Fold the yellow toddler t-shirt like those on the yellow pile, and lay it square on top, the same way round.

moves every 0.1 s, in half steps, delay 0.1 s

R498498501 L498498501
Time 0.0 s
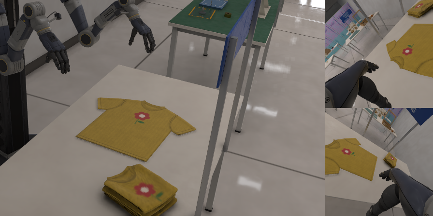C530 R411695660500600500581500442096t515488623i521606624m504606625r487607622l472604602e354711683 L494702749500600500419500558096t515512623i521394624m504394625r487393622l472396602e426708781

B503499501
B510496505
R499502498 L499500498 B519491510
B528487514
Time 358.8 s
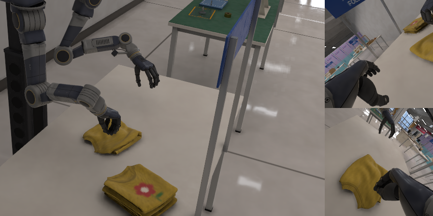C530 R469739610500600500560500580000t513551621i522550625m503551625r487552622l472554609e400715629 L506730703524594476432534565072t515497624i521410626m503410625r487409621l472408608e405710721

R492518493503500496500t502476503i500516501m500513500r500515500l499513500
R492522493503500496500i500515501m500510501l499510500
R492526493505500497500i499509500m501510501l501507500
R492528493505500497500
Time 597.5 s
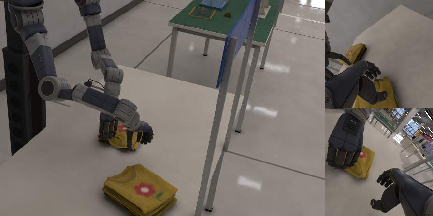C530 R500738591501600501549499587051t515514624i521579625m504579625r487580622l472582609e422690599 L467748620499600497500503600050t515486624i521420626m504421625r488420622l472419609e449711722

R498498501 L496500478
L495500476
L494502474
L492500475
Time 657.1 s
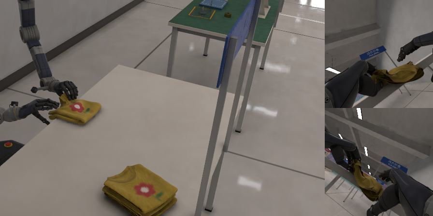C530 R404761668592539503539408501096t515491624i521602625m504602625r488603622l472600605e292716674 L417756696561539431474592529004t516459623i521439625m504440625r487444622l472444609e346716790

R531496500
R527496500
R521498501
R515500499
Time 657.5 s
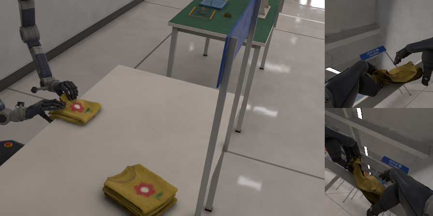C530 R411761668592539503539408501096t515491624i521602625m504602625r488603622l472600605e299717680 L417756696561539431474592529004t516459623i521439625m504440625r487444622l472444609e346716790

hold
R501498502
hold
hold
hold
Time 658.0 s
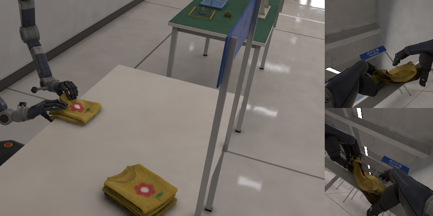C530 R412761668592539503539408501096t515491624i521602625m504602625r488603622l472600605e300717681 L417756696561539431474592529004t516459623i521439625m504440625r487444622l472444609e346716790

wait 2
R497492499t500503500i500497500m500497500r500499500l500497501
R495488498t500512500i500488500m500489500r500490500l500491504
R493486499t500513500i500488500m500488500r500489500l500495502
R494486501t500504500i500499500m500499500r500493500
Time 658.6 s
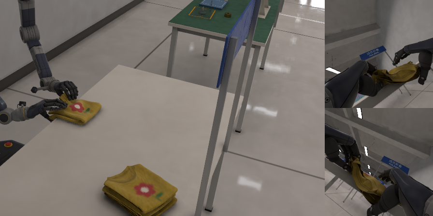C530 R411759668592539503539408501081t515498624i521594626m504595625r488597622l473593608e297717679 L417756696561539431474592529004t516459623i521439625m504440625r487444622l472444609e346716790

Rt500517500i500493500m500495500r500492500l500497501
Rt500506500i500498500m500498500r500495500l500497501
Rt501519499i500489500m500493500r500494500
Rt500494500i500500499m499498500r500500499l499502499
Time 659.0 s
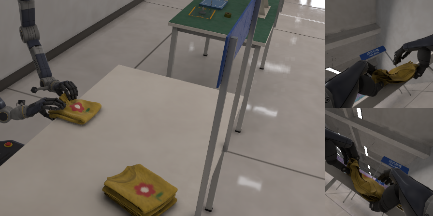C530 R411758668592539503539408501063t515511625i521588626m505590625r488588622l473587610e296716678 L417756696561539431474592529004t516459623i521439625m504440625r487444622l472444609e346716790

Ri500501500l499504499
hold
Rr500501500
Rm500499500r500499500l500501500
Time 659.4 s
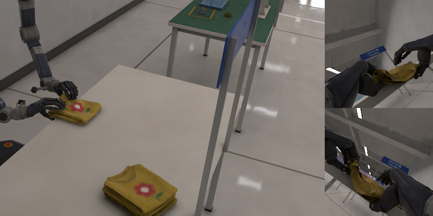C530 R411758668592539503539408501068t515506625i521588626m504588625r488589621l472590609e296716678 L417756696561539431474592529004t516459623i521439625m504440625r487444622l472444609e346716790

R496496500t500508500i500491500m500491500r500490500l500491500
R494492501t500511500i500489500m500488500r500488500l500488500
R492490502i500489500m500489500r500490500l500490500e486496480
R492490502t500503500i500495500m500495500
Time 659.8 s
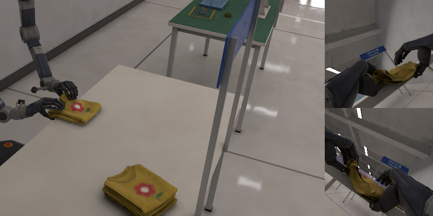C530 R410757668592539503539408501051t515513625i521580626m504579625r488579621l472580609e294716675 L417756696561539431474592529004t516459623i521439625m504440625r487444622l472444609e346716790

R494494501t500503500i500497500m500498500
R496496502t500503500
Rt500501500i500498500r500496500l500496500
R498498501t500506499i500495499m500497500r500492500l500493500
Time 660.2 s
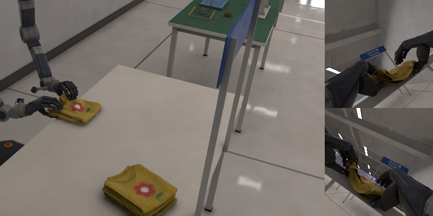C530 R410756668592539503539408501044t515517625i521576626m504576625r488576621l472578609e293716674 L417756696561539431474592529004t516459623i521439625m504440625r487444622l472444609e346716790

Rt500501500i500500499m501500500r499500500l500501500
Ri500501500r500503500l500503500
Rt500499500m500501500
hold
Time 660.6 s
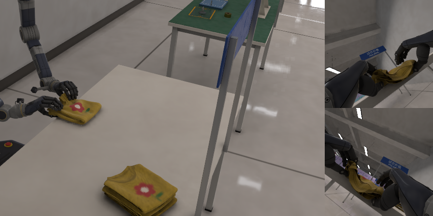C530 R410756668592539503539408501042t515518625i521575625m504575625r488575621l472577609e293716674 L417756696561539431474592529004t516459623i521439625m504440625r487444622l472444609e346716790

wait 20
R496500500t500503500i500497500m500498500r500498500l500498500
R494500501t500506500i500495500m500495500r500495500l500496500
R494500501i500495500l500496500
R494500501t500505500i500495500m500495500r500496500l500496500
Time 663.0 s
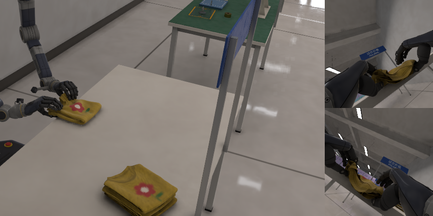C530 R409756668592539503539408501035t515522624i521572626m504572625r488573621l472575609e292715673 L417756696561539431474592529004t516459623i521439625m504440625r487444622l472444609e346716790

Rt500509498i500495499m500498499r500494500l500493500
Rt501520494i499489497m500495498r500493500
Rt502524492i499487496m500494498l500494500
Rt501514496i500492498m500495499r500496500
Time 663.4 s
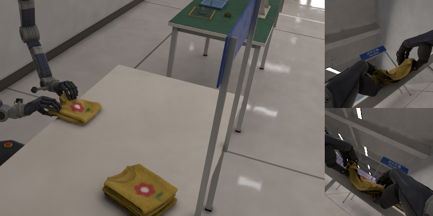C530 R408756668592539503539408501015t516536621i521563624m504567624r488566621l472568609e292715673 L417756696561539431474592529004t516459623i521439625m504440625r487444622l472444609e346716790

Rt500502500i500498500m500498500r500497500l500497500
Rt500497502i500499501l500497500
Rt500496502i500500501m500500501r500497500
Rt500496502m500499501l500497500
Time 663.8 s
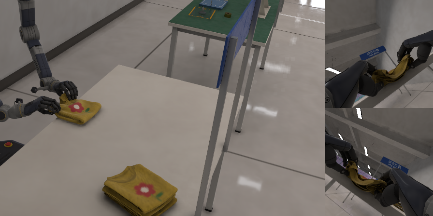C530 R408756668592539503539408501010t516538622i521562624m504565624r488562621l472564609e292715673 L417756696561539431474592529004t516459623i521439625m504440625r487444622l472444609e346716790

Rt501507498i500495499m500496500r500497500
R496500502t502519493i500488496m500493498
Rt502524489i499486495m500492497r500498500l501498500
Ri499486495m501493497r500498500
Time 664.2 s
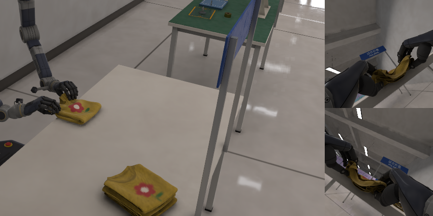C530 R408756668592539503539408501006t516540622i521560624m504562624r488559621l472562609e292715673 L417756696561539431474592529004t516459623i521439625m504440625r487444622l472444609e346716790

Rm501493498l500498500
hold
Rt503521491i500485495m500493498r500499500l500498500
Rm500493498r500498500
Rm500492497
Rt502522489i499484494r500498500l500498500
Rt502523489i499483494m500491497
hold
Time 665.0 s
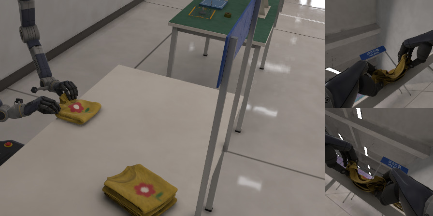C530 R408756668592539503539408501005t516540622i520560625m504560625r488555621l472557609e292715673 L417756696561539431474592529004t516459623i521439625m504440625r487444622l472444609e346716790

hold
Ri500483494r500499500l500499500
Rt503524489m501491497
hold
Ri499483493r500499500
Rt502525488i498482493m500490496r500498500l500499500
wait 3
Rt503526488
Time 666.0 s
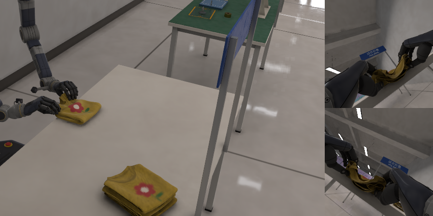C530 R408756668592539503539408501004t516540623i522559626m504559626r488553622l472554609e292715673 L417756696561539431474592529004t516459623i521439625m504440625r487444622l472444609e346716790

hold
hold
Ri500481493m501490496l500499500
hold
hold
Rt502527487r500499500
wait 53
R498492501 L500492500
R498484501 L501484502
R499480498 L501478502
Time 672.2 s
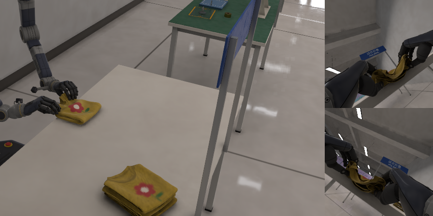C530 R408755668592539503539408501004t516540623i522559626m504559626r488552622l472554609e291715672 L417755696561539431474592529004t516459623i521439625m504440625r487445622l472444609e347715791

R501476497 L501476502
R504474498 L503474501
R505472496 L504472500
R505470497 L506470499
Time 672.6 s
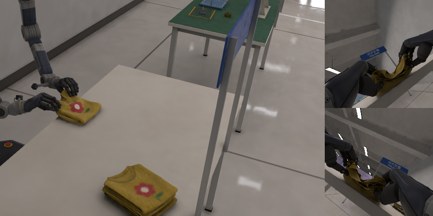C530 R409750667592539503539408501004t516540623i522559626m504559626r488552622l472554609e288714670 L418750696561539431474592529004t516459623i521439625m504440625r487445622l472444609e347715795

R506468499499500498500 L509468500
R510466497 L513466500499500498500e508498512
R513466496501500497500 L517466498
R516466497 L519466498
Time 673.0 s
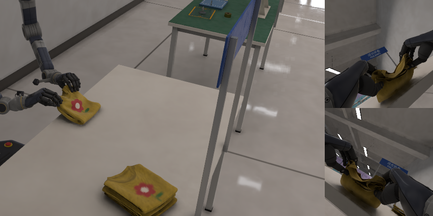C530 R411743667592538503538408501004t516540623i522559626m504559626r488552622l472554609e287714669 L421743695561539431475592529004t516459623i521439625m504440625r487445622l472444609e349714797

R519464498 L521464498497500499500
R518460496499502498500i498481492 L521462498
R520460495 L523460498499500498500
R522462494501500497500e513502500 L526462498499500498500
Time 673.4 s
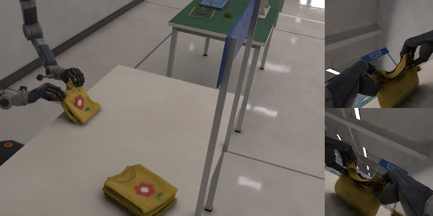C530 R416735666593537503537407501004t516540623i522559626m504559626r488552622l472554609e288715670 L426735694561538431475593528004t516459623i521439625m504440625r487445622l472444609e349714797

R522462496500500496500 L525464497496500497500
R524462495 L527462496
R526462494499500498500 L530462497
R525462497500500496500 L528462498499500498500e495506476
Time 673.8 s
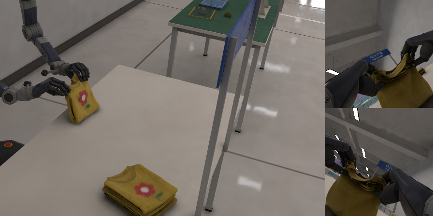C530 R422727664593536503536407501004t516540623i522559626m504559626r488552622l472554609e292715672 L433727693562536430476593527004t516459623i521439625m504440625r487445622l472444609e349715794

R525460497 L528460498496500497500
R525460497501500497500 L529462499496498497500e498506472
R522462496m501489495 L522466500e498504474
R514472497499500498500 L510484506e475506463
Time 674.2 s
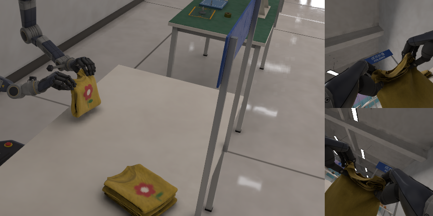C530 R428719663594533503533406501004t516540623i522559626m504559626r488552622l472554609e299717679 L439719692562534430478594525004t517458623i521439625m504440625r487445622l472444609e348716788

R509484500 L500494504e457506443
R504488500 L506484499497500499500e461504425
R504488498501500497500 L515476495499500498500e481500434
R504488500 L514480497501500497500
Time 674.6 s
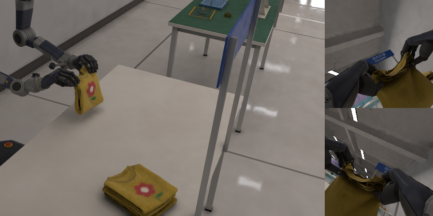C530 R430715663594533503533405501004t517540623i522559626m504559626r488552622l472554609e303717685 L442716692563533429478594524004t517458623i521439625m505440625r487445622l472444609e341717775

R507488501t502527487 L509486500
R507486501499500498500 L507486501499500498500
R510476502 L512476503
R511468504499500498500e525498524 L515468504497500499500
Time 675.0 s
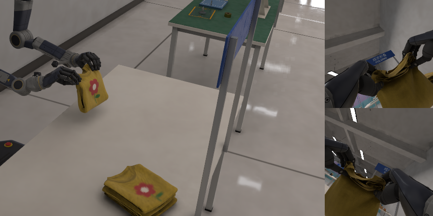C530 R432712662595532503531405501004t517540623i522559626m504559626r488552622l472554609e307716688 L444712692563532429479595524004t517458623i521439625m505440625r487445622l472444609e341716770

R509464505500500496500 L512464505496500497500
R507466505 L508464507
R505464506 L505464506499500498500
R503466505501500497500 L504468507497500499500
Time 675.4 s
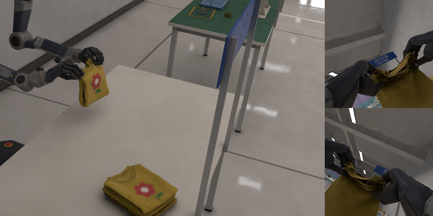C530 R435705663595530503530405501004t517540623i522559626m504559626r488552622l472554609e310716691 L447705693563530429480595523004t517458623i521439626m505440625r487445622l472444609e342716767

R500468504 L501468506
R500472504499500498500 L501470506499500498500
R502474504498500496500 L501474506498500496500
R502476504 L500476504
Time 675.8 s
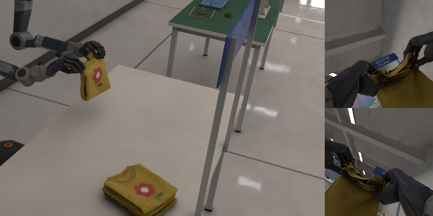C530 R436698664596528503528404501004t517540623i522559626m504559626r488552622l472554609e311716691 L448698694563529428481596522004t517458623i521439626m505440625r487445622l472444609e343716766

R500478504 L502478504
R499482503 L499482503
R498490501
R496494502501500497500 L499496503
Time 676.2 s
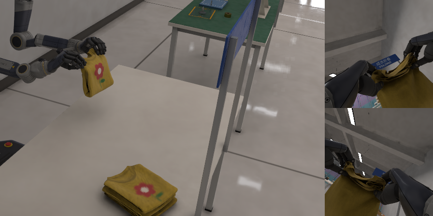C530 R437694665596528503528404501004t517540623i522559626m504559626r488552622l472554609e312716691 L449694694563528428482596522004t517458623i521439626m504440625r487445622l472444609e343716766

R496498502 L499498503
hold
hold
hold
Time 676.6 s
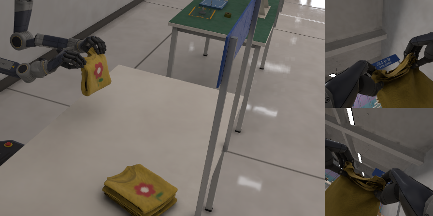C530 R437694665596527503527404501004t517540623i522559626m504559626r488552622l472554609e312716692 L449694694563528428482596521004t517458623i521439626m505440625r487445622l472444609e343716766

hold
hold
hold
hold
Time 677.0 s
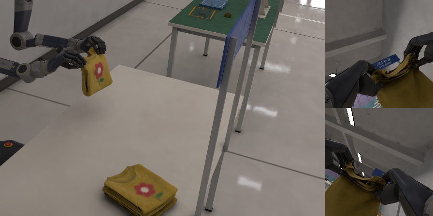C530 R437694665596527503527404501004t517540623i522559626m504559626r488552622l472554609e312716692 L449694694563528428482596521004t517458623i521439626m504440625r487445622l472444609e343716766

hold
hold
hold
hold
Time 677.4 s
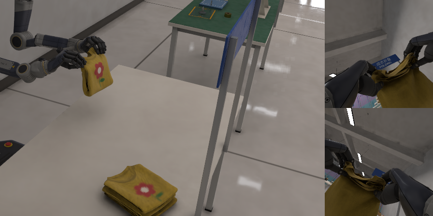C530 R437694665596527503527404501004t517540623i522559626m504559626r488552622l472554609e312716692 L449694694563528428482596521004t517458623i521439626m504440625r487445622l472444609e343716766

hold
hold
hold
hold
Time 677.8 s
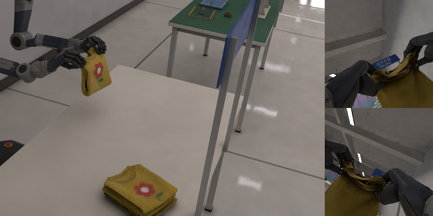C530 R437694665596527503527404501004t517540623i522559626m504559626r488552622l472554609e312716692 L449694694563528428482596521004t517458623i521439626m505440625r487445622l472444609e343716766

hold
hold
hold
hold
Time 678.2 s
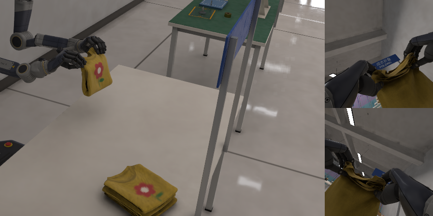C530 R437694665596527503527404501004t517540623i522559626m504559626r488552622l472554609e312716692 L449694694563528428482596521004t517458623i521439626m505440625r487445622l472444609e343716766

hold
hold
hold
hold
